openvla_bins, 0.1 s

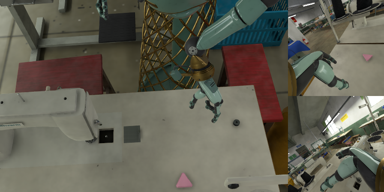R -53 -227 815, 47 83 -31, -88 43 -20, 81, tips 13 -10 103, 18 89 104, 3 89 105. L 172 49 938, -19 68 71, -80 -52 30, 42, tips 13 -2 105, 13 -76 105, 5 -36 63. Camera 983, -6 -50 -86

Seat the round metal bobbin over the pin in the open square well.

128 128 128 128 128 128 255 128 128 128 128 128 128 128 128 128 137 127 136 125 122 116 81 128 125 128 128 131 128 128 128 128
